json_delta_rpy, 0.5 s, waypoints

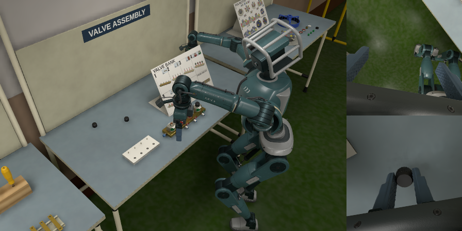R 459 -580 877, 0 0 -100, 67 -74 0, 27. L 395 427 1188, 0 0 -100, 0 -100 0, 110. Base. Camera 280 1315 2039, 12 -74 -66, -99 -16 0

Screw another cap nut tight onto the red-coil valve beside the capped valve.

{"right": {"position": {"x": -146.5, "y": 115.7, "z": 21.5}, "rotation": {"roll": 0.4, "pitch": 0.1, "yaw": 0.0}, "grip": 0.18}, "left": {"position": {"x": -0.1, "y": -0.1, "z": 0.3}}, "base": {"forward": 0.1, "left": 0.0, "turn_left": 0.0}}
